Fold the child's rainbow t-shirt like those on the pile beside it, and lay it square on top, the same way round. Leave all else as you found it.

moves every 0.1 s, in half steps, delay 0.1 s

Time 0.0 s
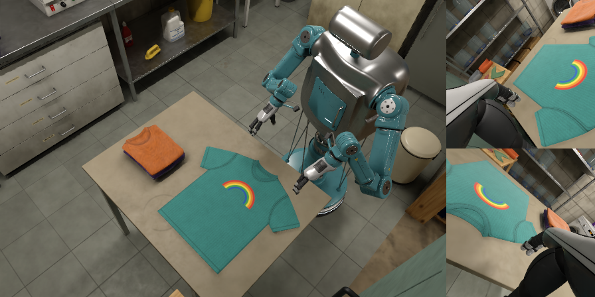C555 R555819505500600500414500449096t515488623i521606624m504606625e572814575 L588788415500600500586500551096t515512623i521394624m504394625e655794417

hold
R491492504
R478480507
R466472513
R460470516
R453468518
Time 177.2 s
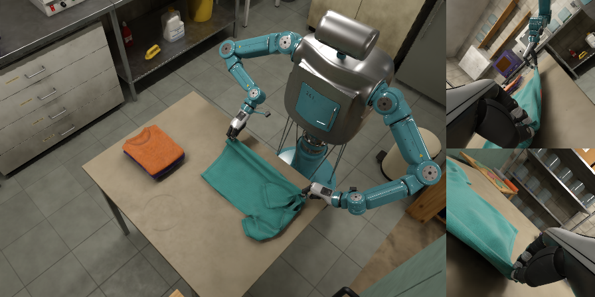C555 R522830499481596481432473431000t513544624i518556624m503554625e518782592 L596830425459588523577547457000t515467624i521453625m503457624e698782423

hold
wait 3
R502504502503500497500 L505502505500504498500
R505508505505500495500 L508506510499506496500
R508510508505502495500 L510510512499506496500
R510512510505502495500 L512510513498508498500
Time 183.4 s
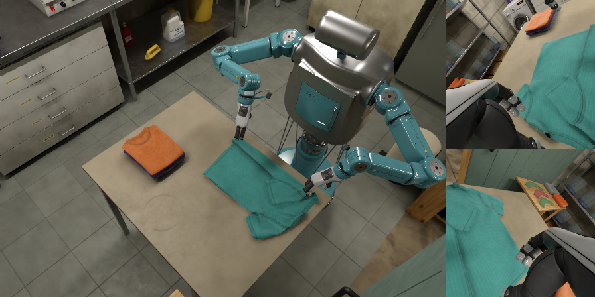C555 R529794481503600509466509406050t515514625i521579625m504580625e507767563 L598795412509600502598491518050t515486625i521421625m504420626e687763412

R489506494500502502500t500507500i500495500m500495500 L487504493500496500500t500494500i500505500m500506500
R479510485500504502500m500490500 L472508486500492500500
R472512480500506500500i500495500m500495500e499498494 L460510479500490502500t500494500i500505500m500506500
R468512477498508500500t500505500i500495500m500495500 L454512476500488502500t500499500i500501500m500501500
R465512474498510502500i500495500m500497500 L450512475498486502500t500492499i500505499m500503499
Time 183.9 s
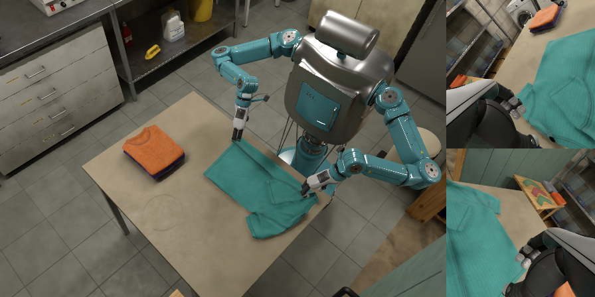C555 R525796478503600508463509408037t515521625i521574625m504572625e507767562 L592796409508600502597492524039t516480625i521426625m504426626e680766411

R461516473497510503500t500507498i500496499 L446514474498486502500t499498500i500502500m500502500
R459520471498510502500t500502500i500498500 L441516471497484503500t500495499i500504499m500503499
R459524471498510502500 L441520471497482503500t500502500i501500500m500501500e447508499
R460526469498510502500 L439522470497482503500
R458528468497512503500t500499500 L437524468497482503500i500499501
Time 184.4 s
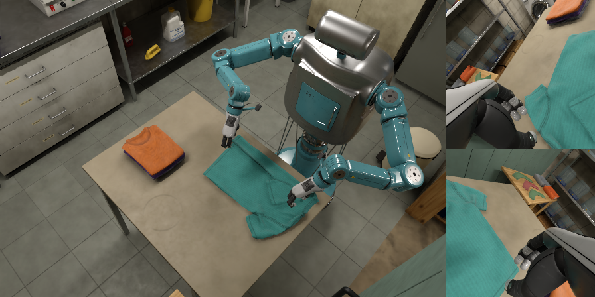C555 R514801470503600506455507411029t515525625i521569625m504569625e508769558 L577801402506600502592494538032t515476624i521430625m504429625e665769410

R458532466495512503500 L437530468497482503500
R458536468495512503500 L439536468497482503500
R459538471498512502500 L443540469497482503500
R463542473498512502500 L445540472497482503500
R466546476497510503500 L448544476498482502500
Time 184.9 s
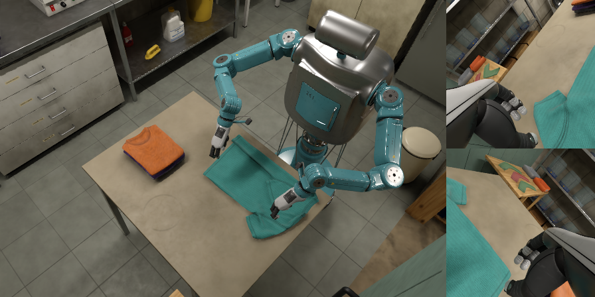C555 R503811462502600504445504417030t515524624i521569625m504569625e511773552 L561809393504600501585496552034t515478624i521429626m504429625e650773413

R468546479497510503500 L449546479497482503500
R471544481495510503500 L455548480497482503500
R477544485496510501500 L461550481499484504500
R484542490498510502500 L468550487499486504500
R488540491498508502500e506510491 L473550490498486502500
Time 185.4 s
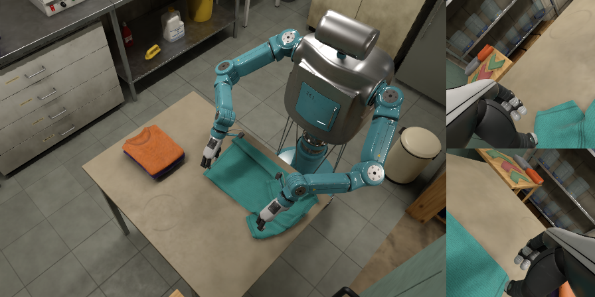C555 R496823457500600502438501422030t515524624i521569625m504569625e514778548 L549822388502600501576498565034t515478624i521429626m504429625e637776419

R491536494498506502500 L479544493498488502500
R493530496498506502500 L483536494498490502500
R496518499 L491522496
hold
hold
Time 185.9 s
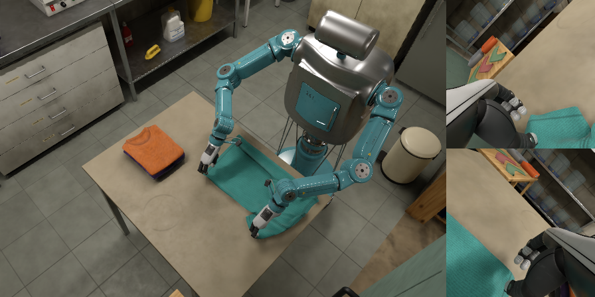C555 R494830456500600500434500425030t515524624i521569625m504569625e515780547 L544831387501600500570499571034t515478624i521429626m504429625e632779423

hold
R502510502 L500508502
R503520503500502500500 L500516502
R503528503 L498522502
R502528502 L496524499500500502500
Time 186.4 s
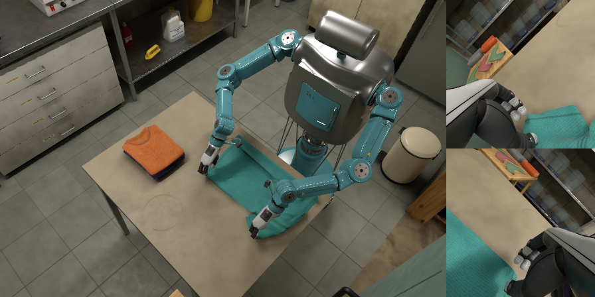C555 R494833456499600500433500425030t515524624i521569625m504569625e515782548 L544833387501600500570500571034t515478624i521429626m504429625e631780424

R502526502 L498522498
R503522503 L500520500
R504514501 L500512500
hold
hold
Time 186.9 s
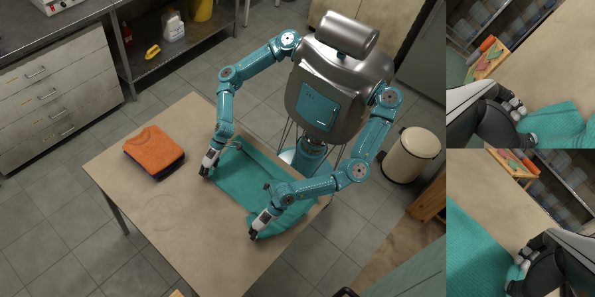C555 R495838457499600500433500425030t515524624i521569625m504569625e516784548 L544837387500600500570500571034t515478624i521429626m504429625e631781425

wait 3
R500502500 L500504500
R500504500 L500506500
R500508500 L500508500
R500508500 L500506500
R500508502 L500506500
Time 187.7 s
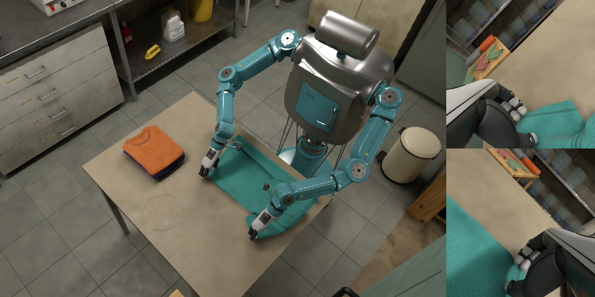C555 R495839456499600500433500425030t515524624i521569625m504569625e517784548 L544839387500600500570500571034t515478624i521429626m504429625e631782425

R500508502 L500508500
L500508500
R500508500 L500508500
L500510500
R500510502
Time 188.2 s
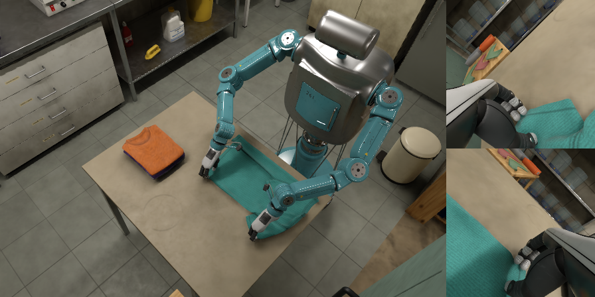C555 R495839456499600500433500425030t514524624i521569625m504569625e517784547 L544839387500600500570501571034t515478624i521429626m504429625e630782426

hold
R498508502t501500500 Lm500499501
L500508498t500500501
hold
Rt501500500 Li501499499
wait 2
Rt501502500i500498500m500498500 Lt501496500i500501501m500502500
Rt500504500i500495500m500495500 Lt501493500i499503501m500506500
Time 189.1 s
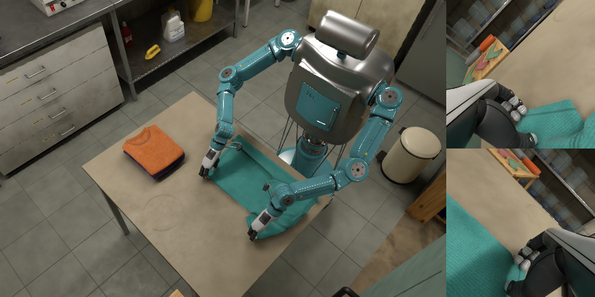C555 R495839457500600500433500425030t515524624i521569625m504569625e517784548 L544839387500600500571500571034t515478625i522428625m504429626e630782426

hold
R500510500t500504500i500495500m500495500 Lt500493500i500506500m500506500
Rt500504500i500495500m500495500 Lt500493500i500506500m500506500
Ri500495500m500495500 L500508498t500493500i500506500m500506500
R498510502t501505500i501494500m500495500 Lt500492499i500506500m500506500
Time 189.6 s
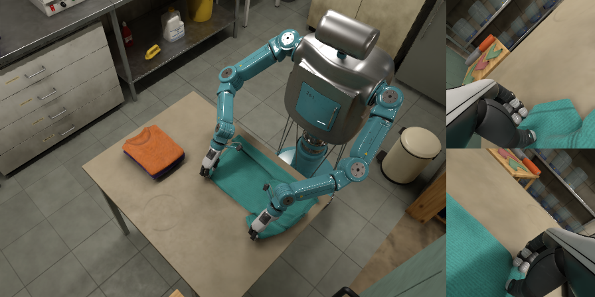C555 R495839456500600500433500425020t514527624i521562626m504562625e517784547 L544839387500600500571500571020t515472625i521435626m504438626e630782426

Rt501505500i501494500m500495500 Lt500492499i500506500m500506500
R498508502t501505500i500494500m500495500 Lt500492499i500506500m500506500
Rt501506500i500494500m500495500 Li500507499m500506499
Rt500506500i500494500m500495500 Lt501494500i500507500m500506500
Rt500506500i500493499m500495500 L502510498t501494500i500506500m500506500
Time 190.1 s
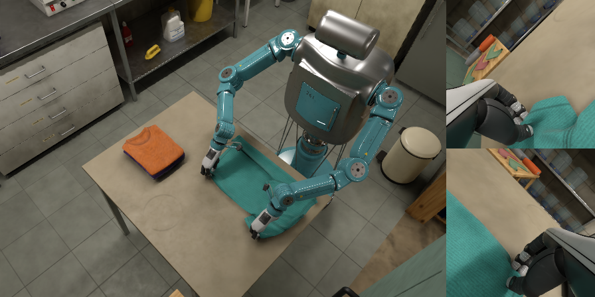C555 R495839456500600500433500425008t515531625i521554626m504555626e517784548 L543839387500600500571500571004t514464625i521444626m504446625e630782426

Rt500507500i500494499m500495500 Lt501499499i500506499m500506499
Rt500508499m500494499 L502510498t501492498i500506498m500503499
Rt501508498i499496499m500498499 Lt502479493i499513495m501507496
Rt502520493i498488495m500494497 Lt503468487i498519491m501510494
Rt504531486i497480490m501491494 Lt504464483i497522489m501512493
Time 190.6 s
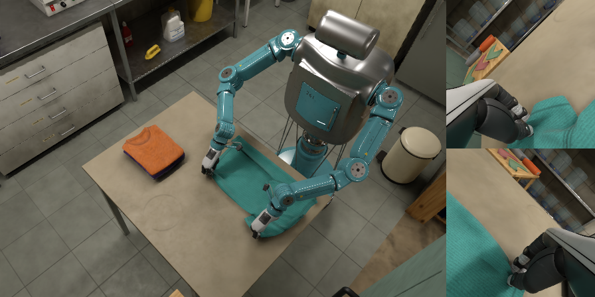C555 R495839456500600500433500425000t515535625i521549625m504550626e517784548 L543839387499600500571501571000t515463625i522448626m504449626e630782426

Rt504534484i497479489m501489494
hold
hold
hold
hold
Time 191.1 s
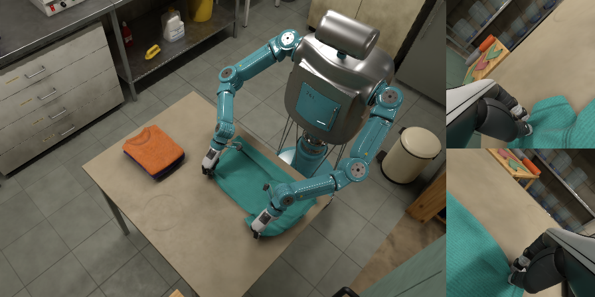C555 R495839456499600500433499425000t515537625i521547624m508549625e517784548 L543839387500600500571500571000t514462625i521448626m502451625e630782426

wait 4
R500502502502500498500 L502494500500498498500
R501494504 L503478503
R501484504502502500500 L505462505
R505476507 L510452508
R508472508 L517448514
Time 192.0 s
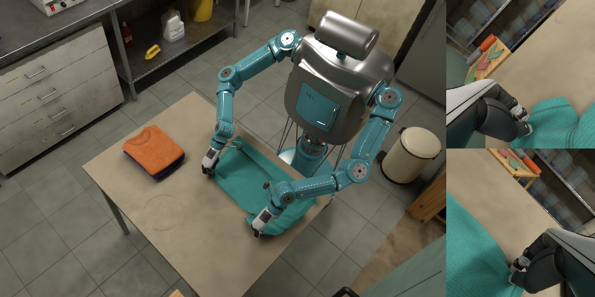C555 R495837457500600501433500426000t515537625i521547624m508549625e516783548 L544834388500600500570500571000t514462625i521448626m502451625e633781423

R510470508 L522450521
R512472511500502500500 L527452526
R515474514 L530454529
R519476518495502503500 L536458534498500502500
R520478521492500507500 L538462541495500505500
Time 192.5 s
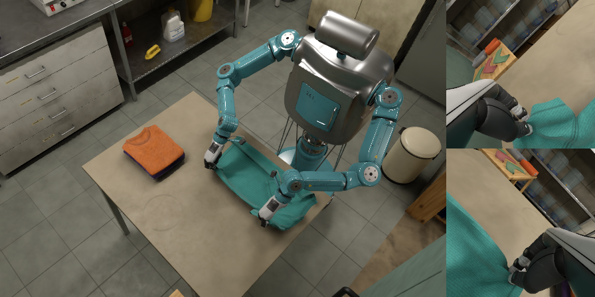C555 R499829460499600500432500426000t515537625i521547624m508549625e514782553 L551821394500600499570501572000t514462625i521448626m502451625e643780418

R520482523490500510500 L543468546494500507500e552502485
R520486523490502510500 L545474547492500508500
R522492523488502510500 L545482547492500508500
R522494523488500510500 L541488548492500508500
R520498523490500510500 L540494543492500507500
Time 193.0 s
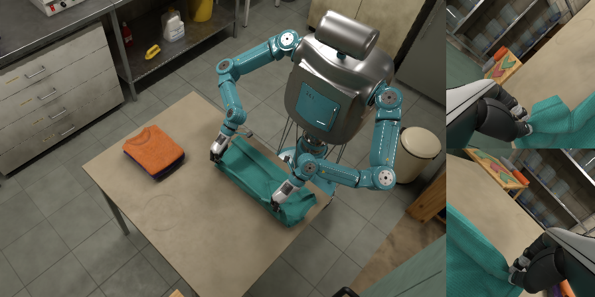C555 R504825466490599490432486428000t515537625i521547624m508549625e514784562 L562813406492599492569511571000t514462625i521448626m502451625e656782416

R517502518492502510500 L537500537492500507500
R512502511494502507500 L524502522
R505502503498500502500
hold
hold
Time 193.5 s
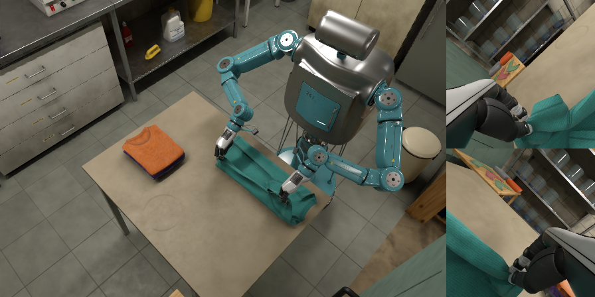C555 R507825468485598484433478429000t515537625i521546624m508549625e515786566 L568813412488598488569517571000t514462625i521448626m502451625e661784416

hold
hold
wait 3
R504498509495500505500e497496514 L513504515497502503500
R511496517490500508500 L526510530492502507500
R516500520487500512500 L534516540490500508500
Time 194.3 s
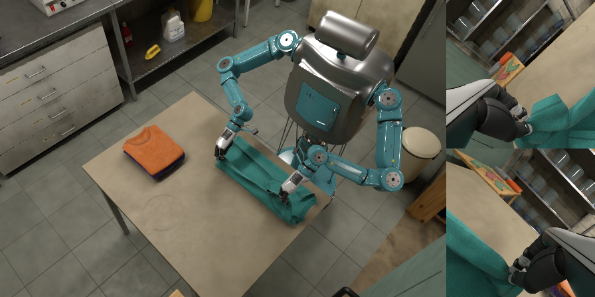C555 R507825470482597482433475430000t515537625i521546624m508549625e515785568 L570813414487598487569519570000t514462625i521448626m502451625e664785417

R517506518487500512500 L534520540490500510500e535516510
R517512518487502512500 L533526538490500510500e536516512
R517514516487502512500 L532530533490500508500
R515516516487500512500 L529532529492500508500
R512516513487500512500 L525532524492500508500
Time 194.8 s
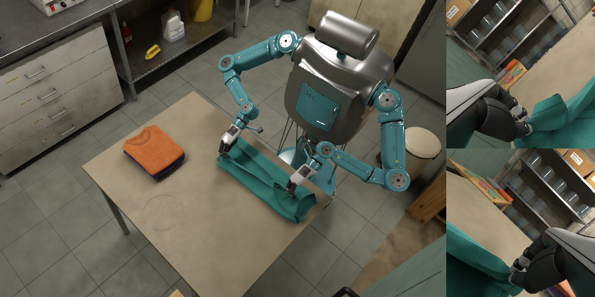C555 R511827474472592472436460434000t515537625i521546624m508549625e518790575 L578819423478595477567531567000t514462625i521448626m502451625e673790421

R510516510487502512500 L522532523492500508500i497523489
R510518508488502510500 L520532521492500508500
R508518508490500510500 L517532518490500508500i497523489
R505518507490500510500 L513532515490500508500m503510495
R505516505490500510500 L510532510492500507500
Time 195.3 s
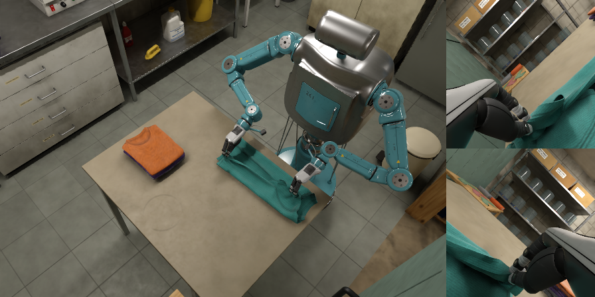C555 R513831476463585463441448439000t514537625i521546624m508549625e522795579 L583827428471591470564542564000t515461625i522448626m502451625e680795426

R505516503490500508500 L508532508494500507500
R503516503492502508500 L505530503494500507500t505465483
R502514502492502508500 L503526503494500507500e505508507
R502508500 L502518502495500503500
hold
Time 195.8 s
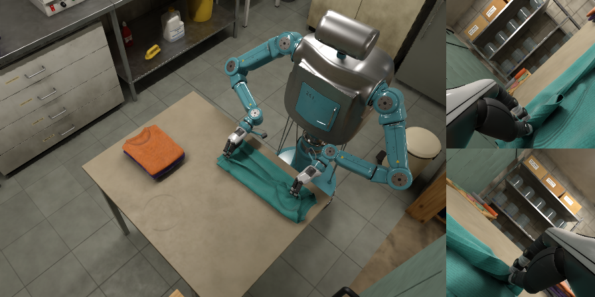C555 R514835477457579456444439444000t514537625i521546624m508549625e525798580 L585835429465587465561549562000t515461625i522448626m502451625e682798428

hold
hold
R500500500500500498500
R500500500508500492500t504528487i498486492m497492495 L500498500507500495500t504470486i497519491m503507495
R502500500516500485500t502511495i499502499m496504498 L502496500513500488500t502488495i499501499m502497499
R502500500520500482500t501493500i500516502m498516501 L504496501516500485500t501508499i499488500m501484500
